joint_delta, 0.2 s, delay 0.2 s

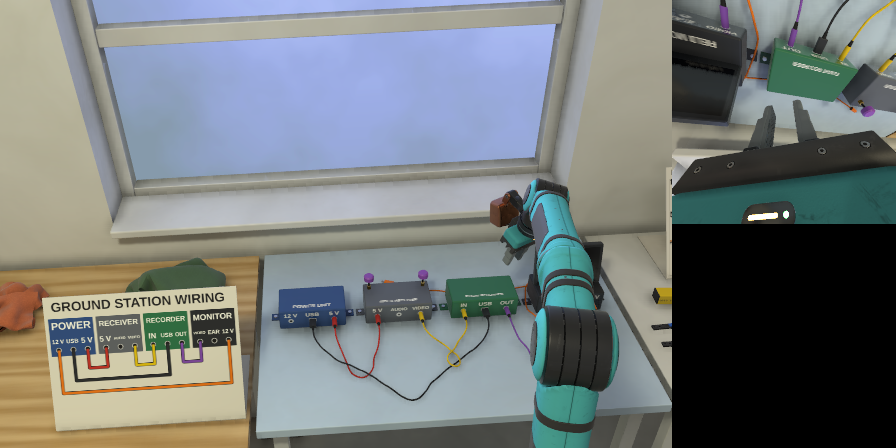R joints -14 12 92 14 62 -47, 794 228 163, 18 26 -95, -82 57 0, 26. Camera -576 39 1253, 72 36 -59, 42 -91 -3

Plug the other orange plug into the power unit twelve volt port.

R416543442484544467500
